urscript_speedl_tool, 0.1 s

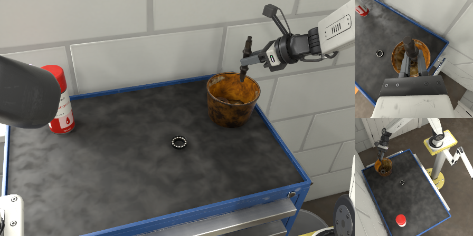R 194 501 775, -70 56 44, 53 0 85, 14. Camera 679, 2 67 74, 100 -3 0

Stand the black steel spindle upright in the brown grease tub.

speedl(in_tool([-0.073, -0.003, 0.061, 0.00, 0.00, 0.00]), a=5)
rq_move(255)
